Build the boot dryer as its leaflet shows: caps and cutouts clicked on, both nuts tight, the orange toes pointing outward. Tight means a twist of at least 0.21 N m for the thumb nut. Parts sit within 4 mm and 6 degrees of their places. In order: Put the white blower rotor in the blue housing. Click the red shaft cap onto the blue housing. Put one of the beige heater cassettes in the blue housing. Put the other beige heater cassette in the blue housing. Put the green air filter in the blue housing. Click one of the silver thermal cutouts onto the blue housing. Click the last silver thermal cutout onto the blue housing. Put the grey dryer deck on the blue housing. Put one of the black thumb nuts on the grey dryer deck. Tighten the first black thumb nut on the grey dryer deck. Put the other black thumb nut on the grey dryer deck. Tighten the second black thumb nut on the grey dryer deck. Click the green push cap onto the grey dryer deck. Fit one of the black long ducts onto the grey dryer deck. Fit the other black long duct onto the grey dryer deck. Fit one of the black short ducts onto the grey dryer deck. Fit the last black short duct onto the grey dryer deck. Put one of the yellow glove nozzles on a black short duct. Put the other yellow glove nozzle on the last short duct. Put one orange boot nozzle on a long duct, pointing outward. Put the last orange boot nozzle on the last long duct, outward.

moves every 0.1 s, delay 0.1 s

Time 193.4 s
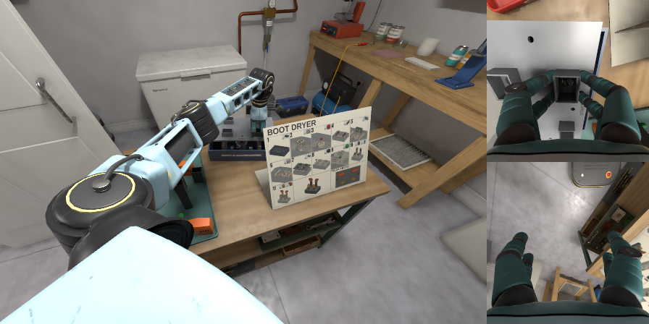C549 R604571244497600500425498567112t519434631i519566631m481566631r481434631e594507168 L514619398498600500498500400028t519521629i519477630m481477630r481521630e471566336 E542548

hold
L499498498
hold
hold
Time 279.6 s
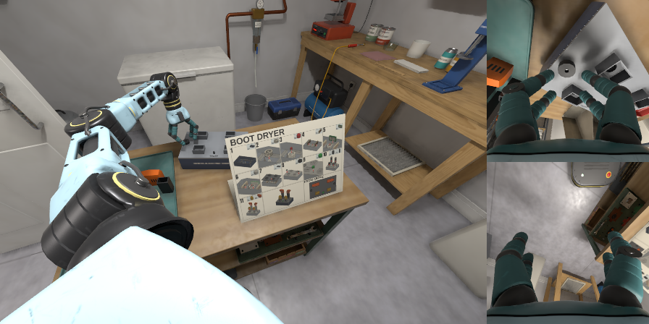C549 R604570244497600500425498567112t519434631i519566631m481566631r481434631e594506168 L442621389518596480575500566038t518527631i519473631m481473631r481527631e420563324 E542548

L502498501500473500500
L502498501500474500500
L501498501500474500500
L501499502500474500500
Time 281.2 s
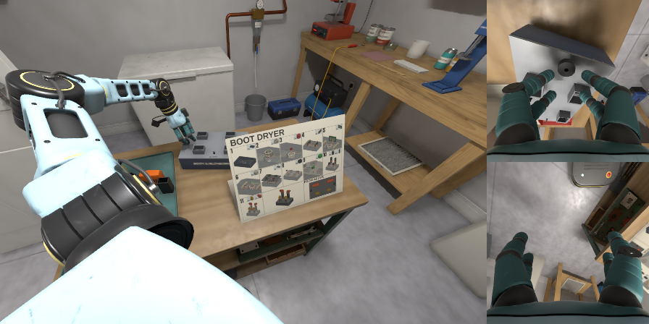C549 R604571244498600500425498567112t519434631i519566631m481566631r481434631e594506169 L443621394525596509469500595038t518527631i519473631m481473631r481527631e413541319 E542548

L498498501500474500500
L498498501500474500500
L498499501501473500500
L498499500500473500500
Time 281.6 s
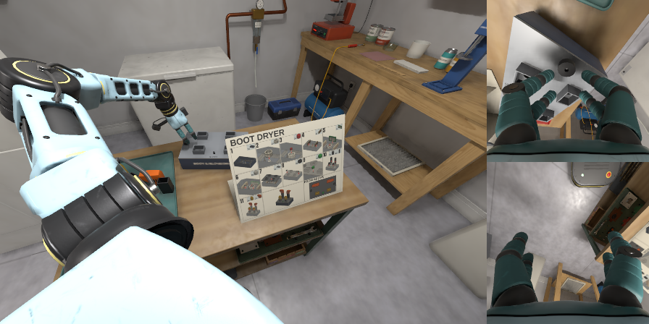C549 R604571244498600500425498567112t519434631i519566631m481566631r481434631e594506169 L442621395521596515443500582038t518527631i519473631m481473631r481527631e414536318 E542548

L497499500500473500500
L497499500500474500500e505490500
L497499501500474500500
L497499500500474500500
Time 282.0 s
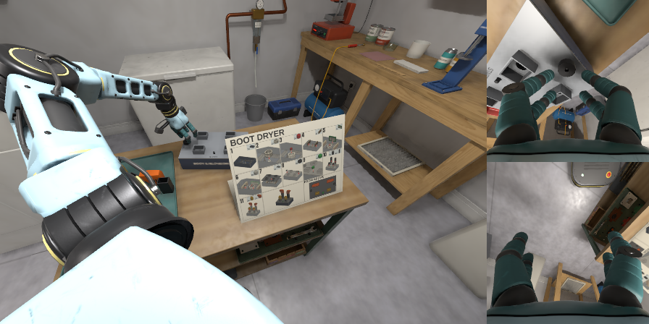C549 R604571244498600500425498567112t519434631i519566631m481566631r481434631e594506169 L441621395517596520424499565038t518527631i519473631m481473631r481527631e416532318 E542548

L497499500500474500500
L497499500500474500500
L497499500501473500500
L497499499500473500500
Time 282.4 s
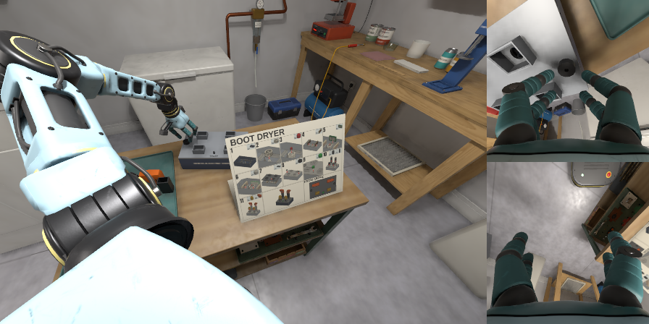C549 R604570244498600500425498567112t519434631i519566631m481566631r481434631e594506169 L440621396509597524408499538038t518527631i519473631m481473631r481527631e418529319 E542548

L498499498500473500500
L498498499500474500500
L497499498500474500500
L497500498500474500500
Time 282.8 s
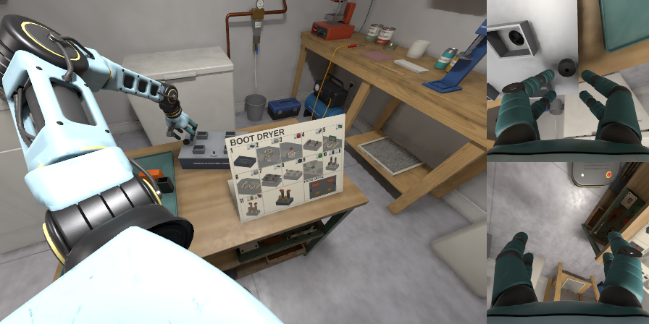C549 R604570244498600500425498567112t519434631i519566631m481566631r481434631e594506169 L438621396502597526400499510038t518527631i519473631m481473631r481527631e423524320 E542548

L496501498500473500500
L497503498500473500500
L497504498500473500500
L497506498500474500500
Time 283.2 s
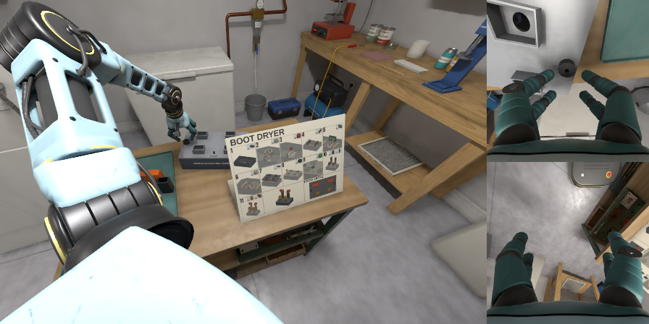C549 R604570244498600500425498567112t519434631i519566631m481566631r481434631e594506169 L437621396495597526401499484038t518527631i519473631m481473631r481527631e428521322 E542548

L498506497500474500500
L498506497500474500500
L498504497500474500500
L497503497500475500500
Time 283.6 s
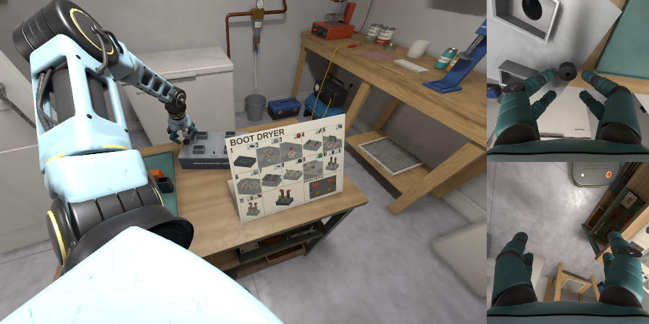C549 R604570244498600500425498567112t519434631i519566631m481566631r481434631e594506168 L436623395487597523411499454038t518527631i519473631m481473631r481527631e435520325 E542548

L498501497501481500500
hold
hold
hold
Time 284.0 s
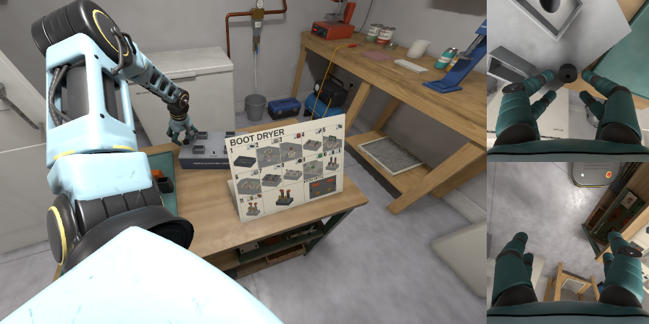C549 R604570244498600500425498567112t519434631i519566631m481566631r481434631e594506168 L435624395483596520424500435038t518527631i519473631m481473631r481527631e440520327 E542548

hold
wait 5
Lt500498500i500503500m500504500r500496500
L499500498t500492498i500514497m500514496r500486496
Lt500497500i500505499m500505499r500495499
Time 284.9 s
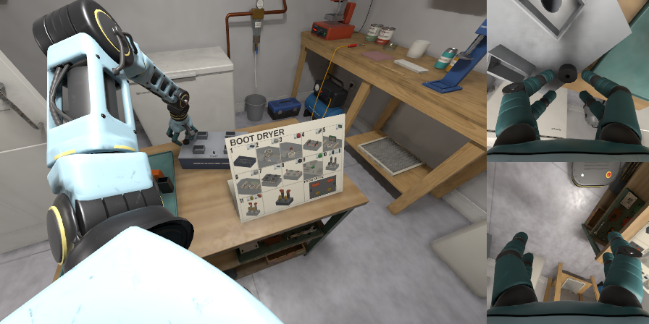C549 R604570244497600500425498567112t519434631i519566631m481566631r481434631e594506168 L435624395482596520425500434037t518527631i519473631m481474631r481526631e440520327 E542548

Lt500489497i500516495m500516495r500484495
Lt500501501i500498501m500495502r500504502
Lt500498501i500497501m500500502r500499502
Lt500504502m500499503r500501503
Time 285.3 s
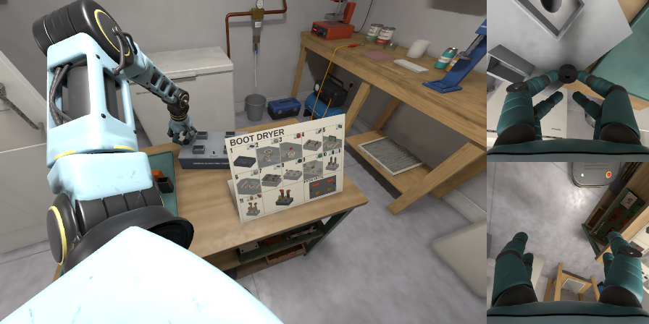C549 R604570244497600500425498567112t519434631i519566631m481566631r481434631e594506168 L435625395482596520425500434023t518520629i519480630m481486628r481514628e440520327 E542548

hold
Lm500504500r500496500
Lm500505500r500495500
Lm500505500r500495500
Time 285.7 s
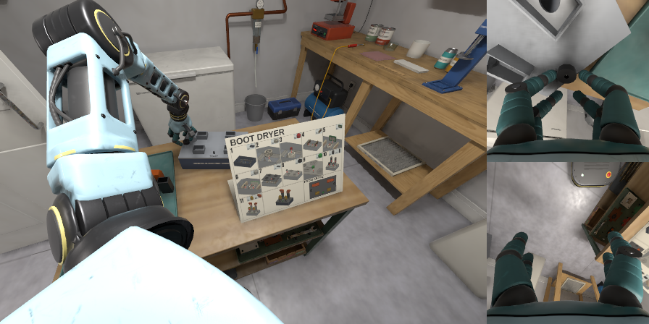C549 R604570244497600500425498567112t519434631i519566631m481566631r481434631e594506168 L435625395482596520425500434030t518523631i519477631m481484631r481516631e440520327 E542548

Lt500495499i500505499m500505498r500495498
L500499499t500486496i500518495m500516493r500484493
Lt500494499i500504500m500501500r500499500
Lt501500500i500501500m500499501r500501501
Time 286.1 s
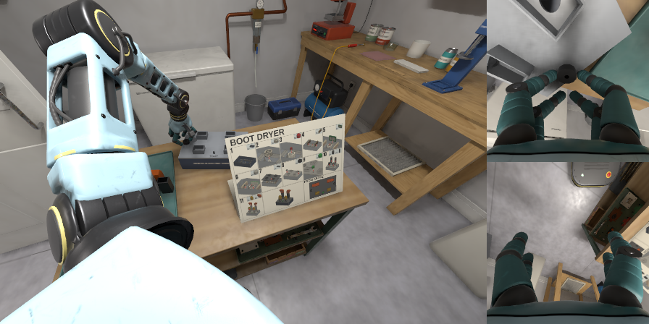C549 R604570244497600500425498567112t519434631i519566631m481566631r481434631e594506168 L435625395482596520425500434024t518519631i519479630m481491629r481508629e440520327 E542548

L500499499500504500500t500493498i500513496m500508497r500492497
L501499500500512500500t500484493i500525489m500521488r500479488
L502499500500520500500t500480491i500531485m500526484r500474484
L502499500500524500500
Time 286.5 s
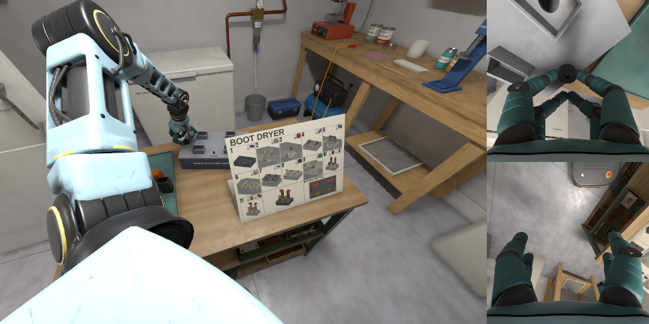C549 R604570244497600500425498567112t519434631i519566631m481566631r481434631e594506168 L435625395483596520422500437022t519518630i519480631m481494629r481506629e439520327 E542548

L502499500500526500500t500481492i500531485
L502499500500527501500
L503499499500527501500
L503499499500527500500
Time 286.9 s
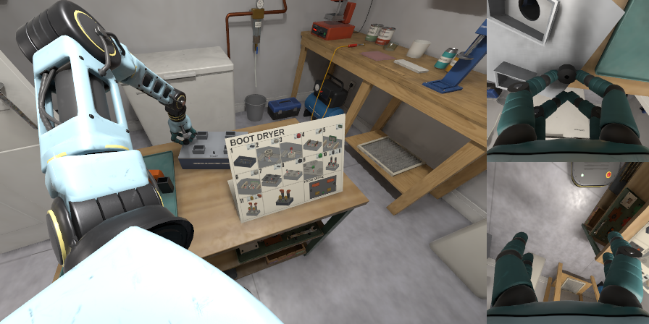C549 R604570244497600500425498567112t519434631i519566631m481566631r481434631e594506168 L436625395489596524408500460021t519517630i519480630m481495629r481505629e434521325 E542548

L503499499500527500500
L503499499500527500500
L503499499500527500500
L503499498500526500500
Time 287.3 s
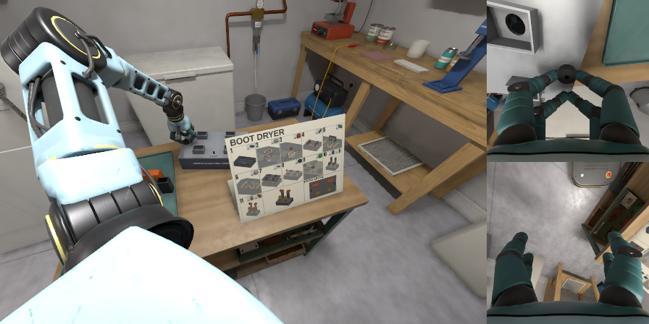C549 R604570244497600500425498567112t519434631i519566631m481566631r481434631e594506168 L437625396496596526401499488021t519517630i519480630m481495629r481505629e428523323 E542548

L503499498500526500500
L503499498500527500500
L503499498500527500500
L503500498500527500500
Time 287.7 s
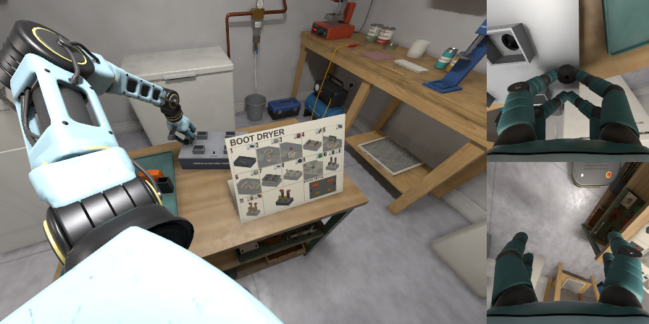C549 R604570244497600500425498567112t519434631i519566631m481566631r481434631e594506168 L439625396504597526401499517021t519517630i519480630m481495629r481505629e422527321 E542548

L503500497501526500500
L503499497501526500500
L502499497501527500500
L502499497500527500500
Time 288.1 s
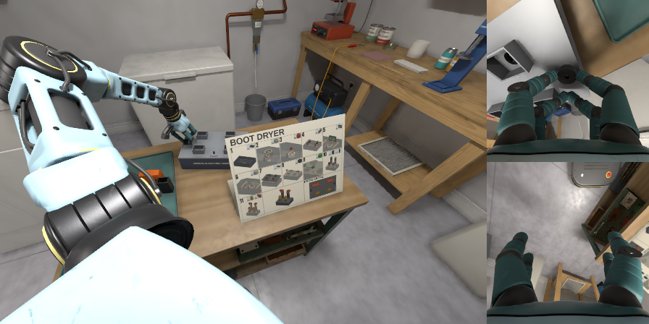C549 R604570244497600500425498567112t519434631i519566631m481566631r481434631e594506168 L440625396511596524410499544021t518517630i519480630m481495629r481505629e418531319 E542548

L502499497500527500500
L502499496500527500500
L501499496500527500500
L501499496500526500500
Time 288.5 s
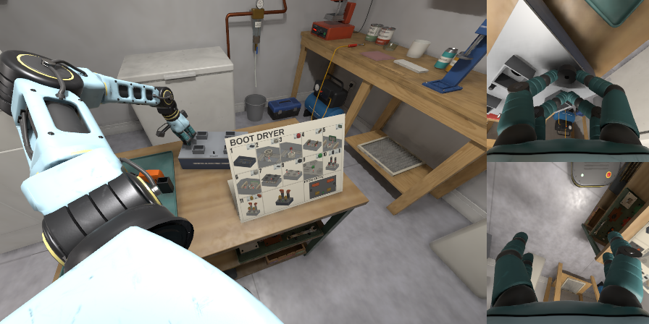C549 R604570244497600500425498567112t519434631i519566631m481566631r481434631e594506168 L441625395518596520427500568021t518517630i519480630m481495629r481505629e415536319 E542548

L501499496500526500500
L501499496501526500500
L501499496501527500500t500482493i501531484
L501499495501527500500
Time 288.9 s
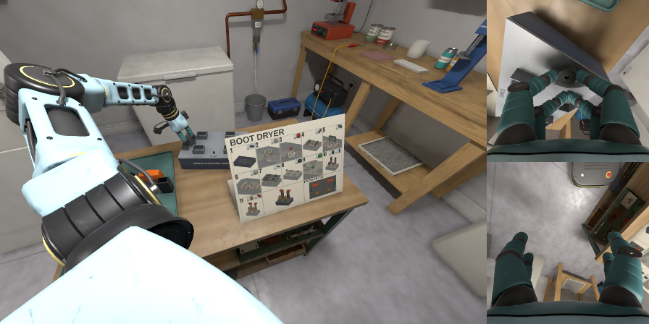C549 R604570244497600500425498567112t519434631i519566631m481566631r481434631e594506168 L442625394523596514449500586020t518517630i519480630m481495629r481505629e414540319 E542548

L500499495500527500500
L500499496500527501500
L500499496500526500500
L500499496500526500500
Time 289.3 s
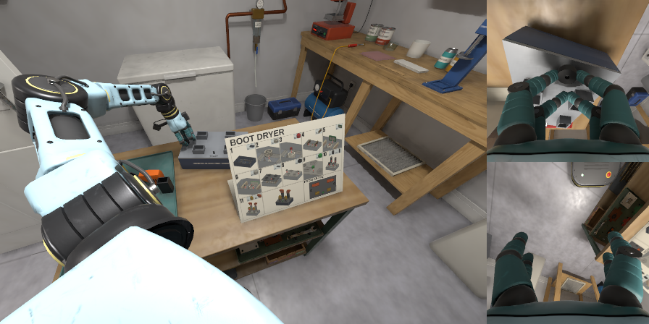C549 R604570244497600500425498567112t519434631i519566631m481566631r481434631e594506168 L443625393526596507476500597021t518517630i519480630m481495629r481505629e413544319 E542548

L499499496501526500500
L499499496501527500500
L498499496501527500500
L498499496500527500500
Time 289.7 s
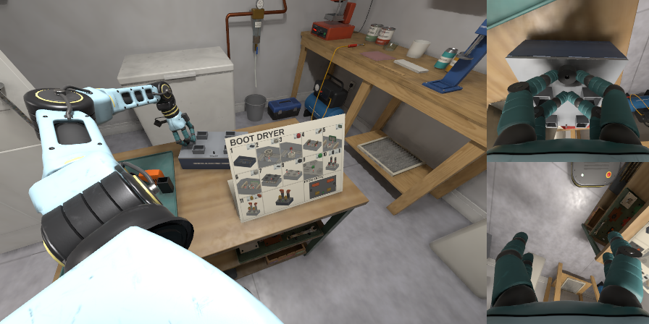C549 R604570244497600500425498567112t519434631i519566631m481566631r481434631e594506169 L443625392527596499505499600021t518517630i519480630m481495629r481505629e413550320 E542548

L498499496500526500500
L498499496500526500500
L497499496500526501500
L497499496501527501500
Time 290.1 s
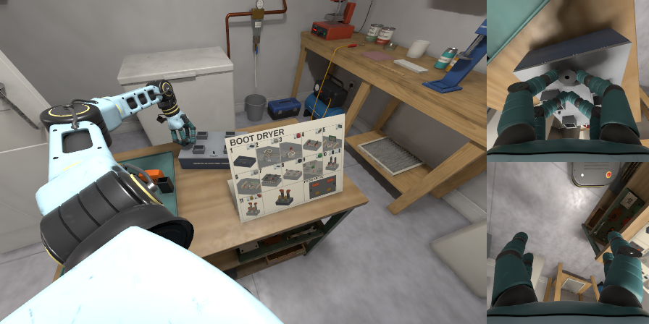C549 R604570244497600500425498567112t519434631i519566631m481566631r481434631e594506169 L443625390526596492533499594021t518517630i519481630m481495629r481505629e415558321 E542548

L497499496501527501500
L497499496501527500500
L497499497500526500500
L496499497500526500500
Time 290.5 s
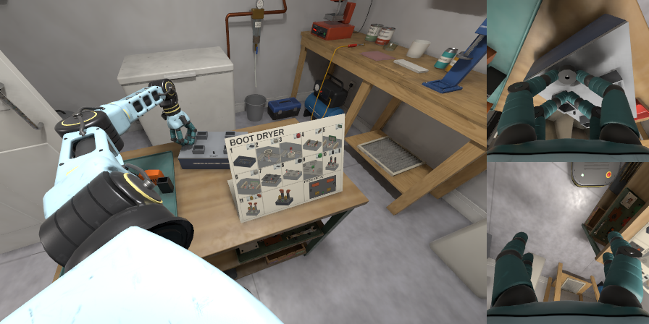C549 R604570244497600500425498567112t519434631i519566631m481566631r481434631e594506169 L442625389522596485559499581021t518518630i519481630m481495629r481505629e417563322 E542548

L497499497500526500500
L497499497500527501500
L497498497500527501500
L497499498500527501500
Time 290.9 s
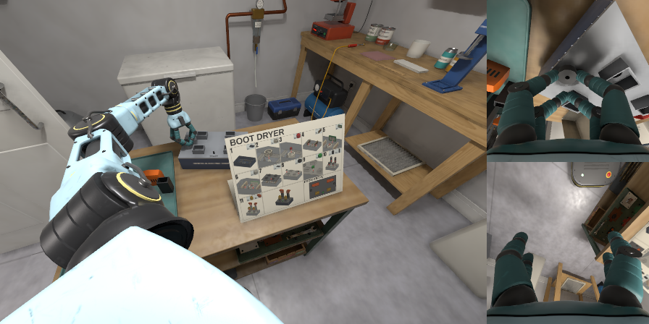C549 R604570244497600500425498567112t519434631i519566631m481566631r481434631e594506169 L441625388517596479579499561021t518518630i519481630m481495629r481505629e421566324 E542548

L497499498501526500500
L496499498501526500500
L496499498501526500500
L496499498500527500500
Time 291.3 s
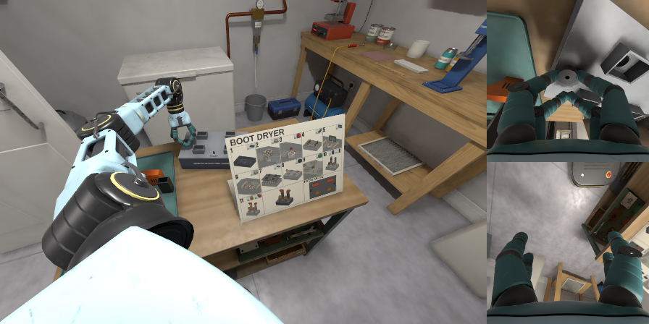C549 R604570244497600500425498567112t519434631i519566631m481566631r481434631e594506169 L440625387510596475593499536021t518518630i519481630m481495629r481505629e423567326 E542548

L496499498500527500500
L496499499500527500500
L496499499500526500500
L496499499500526500500
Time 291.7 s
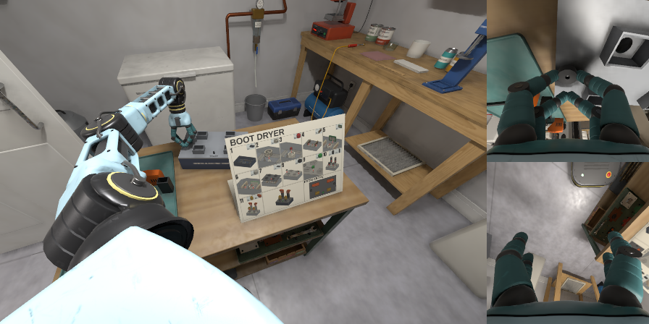C549 R604570244497600500425498567112t519434631i519566631m481566631r481434631e594506169 L439625387503596473600499507021t518518630i519481630m481495629r481505629e425567326 E542548

L496499500501526500500
L496499500501527500500
L496499500501527500500
L496499500500527500500
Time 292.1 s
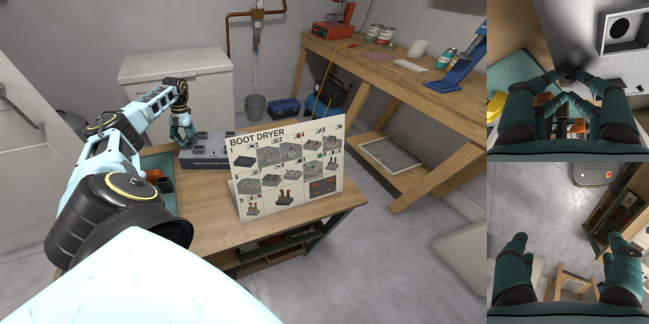C549 R604570244497600500425498567112t519434631i519566631m481566631r481434631e594506169 L438625387496596474598499479021t518518630i519481630m481495629r481505629e425567327 E542548

L497499500500526500500
L497499501500526500500
L497499501501526500500
L497499501501527500500
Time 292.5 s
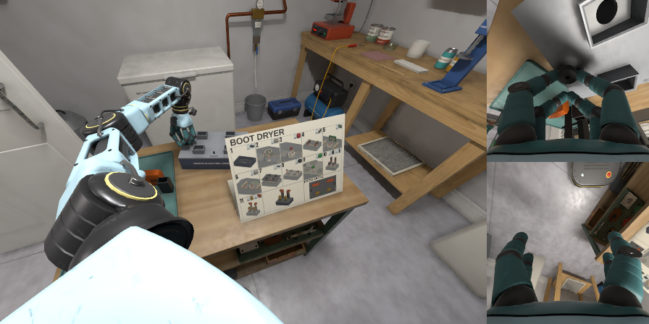C549 R604570244497600500425498567112t519434631i519566631m481566631r481434631e594506169 L437625387488596476588499452021t518518630i519481630m481495629r481505629e424567326 E542548

L498499501501527500500
L498499501500527500500
L497499502500526500500
L498499502500526500500
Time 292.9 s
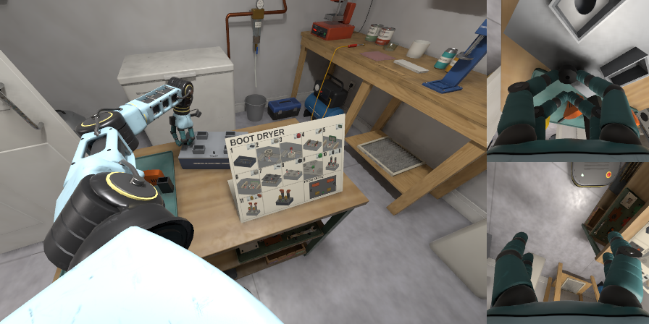C549 R604570244497600500425498567112t519434631i519566631m481566631r481434631e594506169 L435625388482596481570499429021t518518630i519481630m481495629r481505629e423566326 E542548

L497498502500526500500
L497498502500527500500
L498499502501527500500
L498499502501527500500
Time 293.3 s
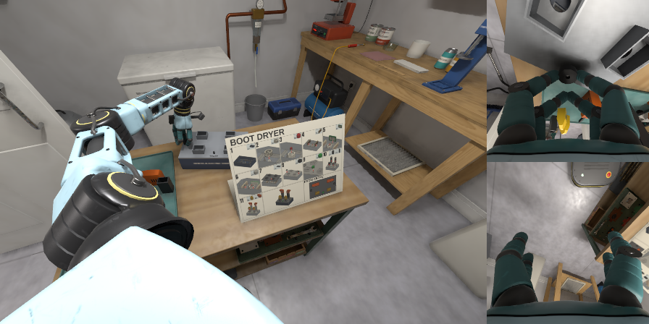C549 R604570244497600500425498567112t519434631i519566631m481566631r481434631e594506169 L434625389477596486547499412021t518518631i519481630m481495629r481505629e421564325 E542548

L499499502501526500500
L499499502500526500500
L499499502500526500500
L499499502500527500500
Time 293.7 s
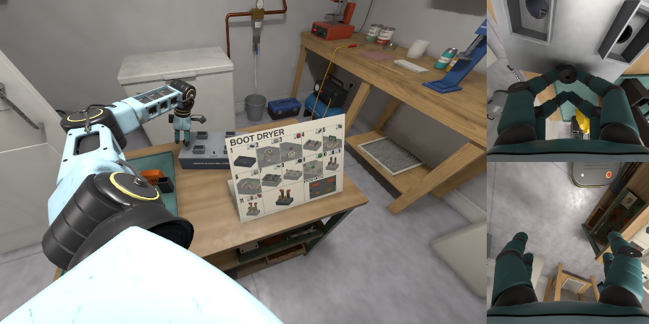C549 R604570244497600500425498567112t519434631i519566631m481566631r481434631e594506169 L434625390474596494520499402021t518518631i519481630m481495629r481505629e419562324 E542548

L499499502500527500500
L499499502500526500500
L499499502500526500500
L500499502500526500500
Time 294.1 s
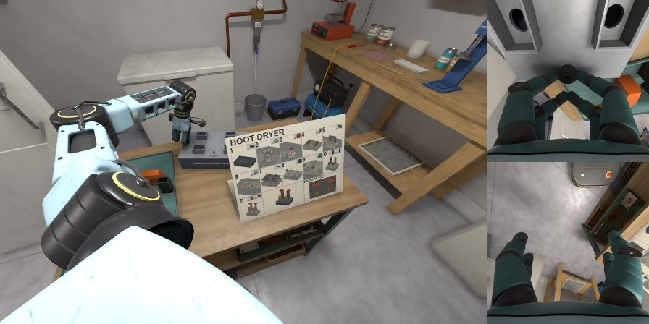C549 R604570244497600500425498567112t519434631i519566631m481566631r481434631e594506169 L434625392473596502491499400021t519518630i519481630m481495629r481505629e416559322 E542548

L500499502500522500500t500480492i501530485
L500499501500515499500i501530485
Li501530485
Li501530485
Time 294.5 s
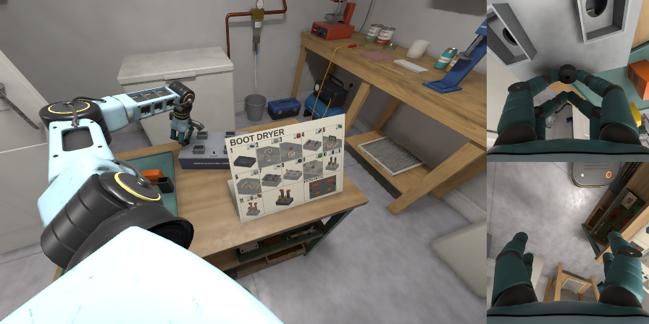C549 R604570244497600500425498567112t519434631i519566631m481566631r481434631e594506169 L434625393474596508467499406020t519518630i519481630m481495629r481505629e415556321 E542548

Li501530485
Li501530485
Li502530485
Lt500490496i501516494m500513493r500487493
L499498499t500501500i500501500m500499500r500499500
Lt500502500i500498500m500498500r500502500
Lt500504500i500496500m500496500r500504500
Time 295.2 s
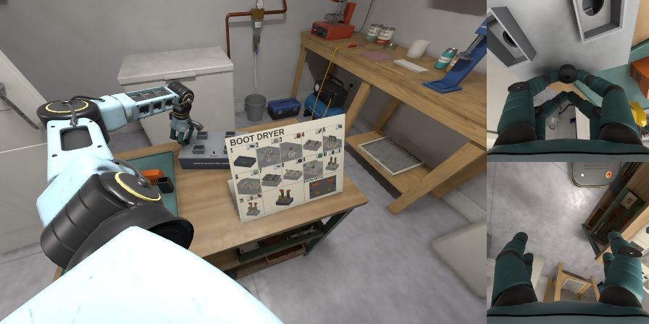C549 R604570244497600500425498567112t519434631i519566631m481566631r481434631e594506169 L434625393475597508464499407022t519519631i519480630m481494629r481505629e415555321 E542548

Lt500509500i500490500m500485501r500516501
L500499498t500510500i500489500m500483501r500518501
Lt500505500i500494500m500485501r500516501
Lt500500501i500501500m500491501r500510501
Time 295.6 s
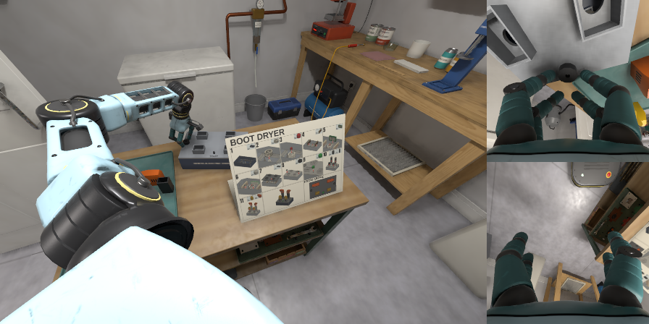C549 R604570244498600500425498567112t519434631i519566631m481566631r481434631e594506169 L434625393475597508464499407038t519527631i519473631m481483630r481517630e415555321 E542548

Lm500495501
Lt500499500i500502500
hold
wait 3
L500498498500492500500
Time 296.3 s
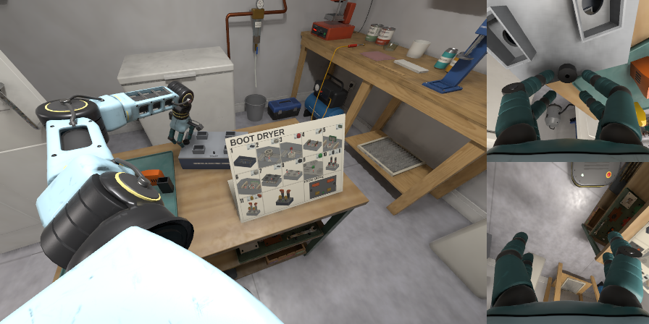C549 R604570244497600500425498567112t519434631i519566631m481566631r481434631e594506169 L434625393475597508464499407038t519527631i519473631m481474631r481526631e414555321 E542548

L500497497500484500500
L500495496500477500500
L500494495501474501500
L500493495500473501500
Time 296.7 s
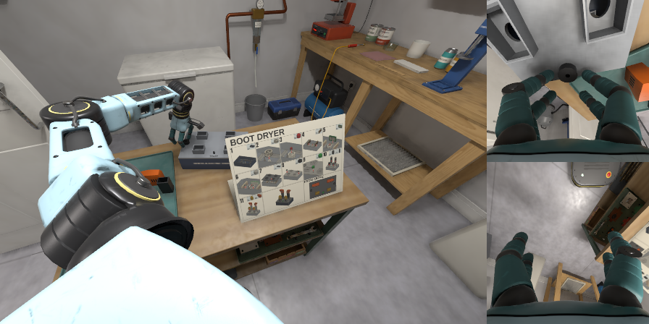C549 R604570244497600500425498567112t519434631i519566631m481566631r481434631e594506169 L434624392475597505476499403038t519527631i519473631m481473631r481527631e415556322 E542548

L500493495500473501500
L500492496500474500500
L501493496500474500500
L501494496500474500500
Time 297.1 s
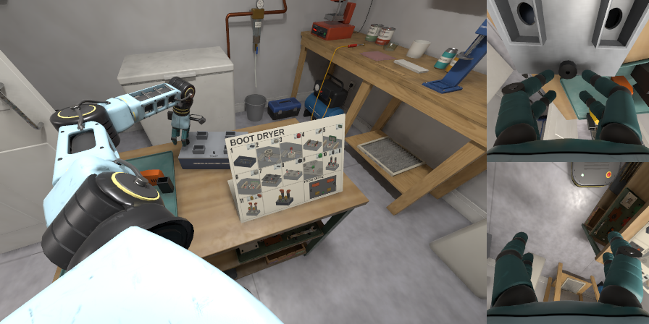C549 R604570244498600500425498567112t519434631i519566631m481566631r481434631e594506169 L434622391473596497505499400038t519527631i519473631m481473631r481527631e417559323 E542548

L501496495500473500500
L501497495500473500500
L502498495500473500500
L502499496500474501500
